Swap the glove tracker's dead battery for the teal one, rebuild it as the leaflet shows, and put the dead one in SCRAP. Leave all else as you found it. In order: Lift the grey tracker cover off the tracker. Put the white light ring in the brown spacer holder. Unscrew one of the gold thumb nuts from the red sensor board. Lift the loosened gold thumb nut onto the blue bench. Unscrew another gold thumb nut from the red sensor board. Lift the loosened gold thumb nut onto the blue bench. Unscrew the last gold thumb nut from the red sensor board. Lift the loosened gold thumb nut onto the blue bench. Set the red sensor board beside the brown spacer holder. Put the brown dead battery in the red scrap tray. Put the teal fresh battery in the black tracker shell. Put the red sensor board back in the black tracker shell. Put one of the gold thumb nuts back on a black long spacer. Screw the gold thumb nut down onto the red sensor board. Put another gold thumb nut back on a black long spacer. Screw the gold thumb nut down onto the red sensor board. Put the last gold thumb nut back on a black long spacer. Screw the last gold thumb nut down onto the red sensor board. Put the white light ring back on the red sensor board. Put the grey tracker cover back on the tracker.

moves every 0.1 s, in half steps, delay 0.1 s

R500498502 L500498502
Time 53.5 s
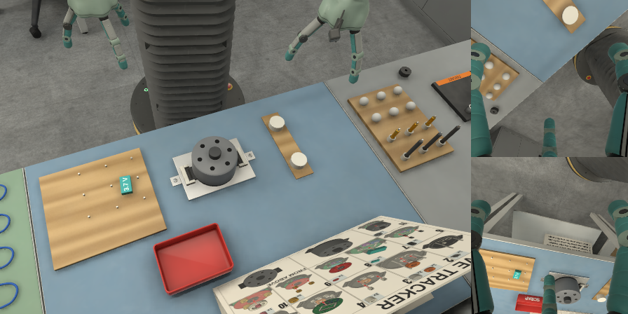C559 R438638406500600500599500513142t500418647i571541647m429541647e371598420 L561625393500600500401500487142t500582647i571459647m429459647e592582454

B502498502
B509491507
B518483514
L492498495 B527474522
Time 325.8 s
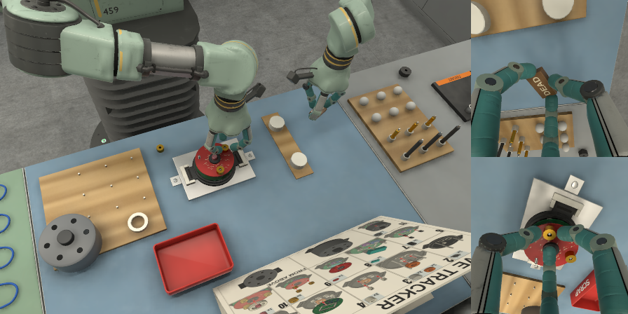C559 R508662355500600500545500411023t500480646i517510647m483510647e440586349 L564660385500600500430500572027t500507646i526488648m474489648e582603453

R496516502500426500500 Lt501498499
R496512502 Lt501498499
Lt501498499
Lt501498499
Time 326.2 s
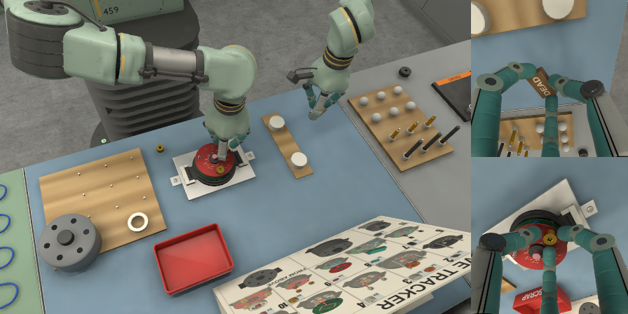C559 R508664355500600500579500438023t500480646i517510647m483510647e440587348 L564660385500600500430500572027t500507646i526488648m474489648e582603453

R498498502 Lt501498499
Lt501498499
Lt501498499
Lt501498499
Rt500504500i497498500m504498500 Lt501498499
R498498502500504500500i496497500 Lt501498499
R498498502500510500500t500505500 Lt501498499
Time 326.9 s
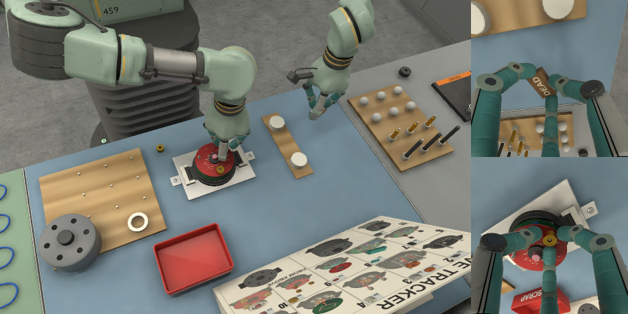C559 R508665355500600500579500438020t500482646i516509647m485509647e440587348 L564660385500600500430500572027t500507646i526488648m474489648e582603453

R498498502500526500500t500502499i496498498m504498498 Lt501498499
R496498502500546500500t500505498i493496496m508495496 Lt501498499
R496496502500582500500t500508496i489494494m511493494e500516496 Lt501498499
R498496502500614498500i490495495 Lt501498499
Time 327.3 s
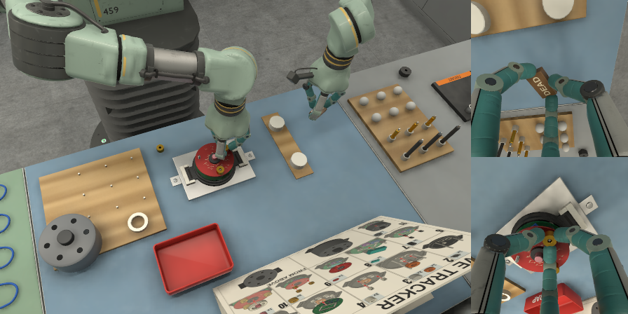C559 R508665355500600500560500420013t500485646i513507646m488508646e440588348 L564660385500600500430500572027t500507646i526488648m474489648e582603453

R498496502500636498500 Lt501498499
R498496502500644500500 Lt501498499
R498496502500646500500m508492495 Lt501498499
R498496500500648500500i490497495 Lt501498499
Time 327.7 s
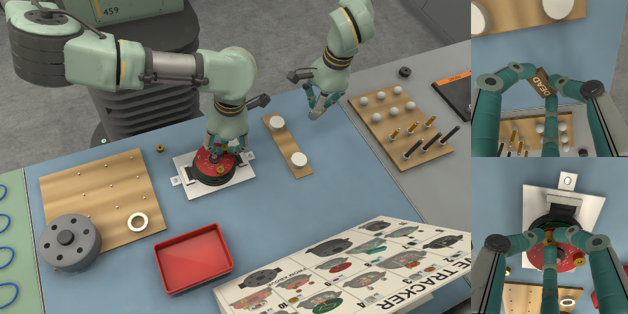C559 R508665355500600500481500402013t500485646i513506646m488508646e440590347 L564660385500600500430500572027t500507646i526488648m474489648e582603453

R496496500500648500500 Lt501498499
R496496500500648500500 Lt501498499
R496496500500646500500 Lt501498499
R496496502500646500500 Lt501498499
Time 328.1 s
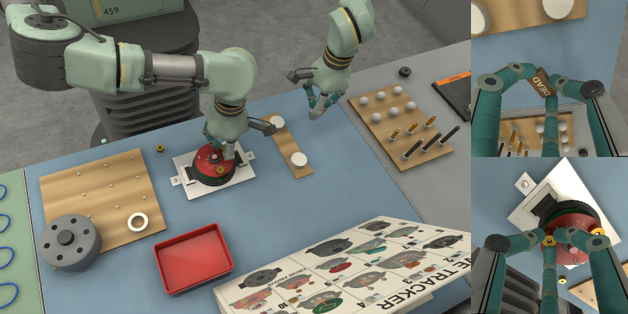C559 R508665355500600500412500453013t500485646i513507646m488508646e439591347 L564660385500600500430500572027t500507646i526488648m474489648e582603453

R496496502500646500500 Lt501498499
R496498502500648500500 Lt501498499
R496498500498648500500 Lt501498499
R496496502500648500500 Lt501498499
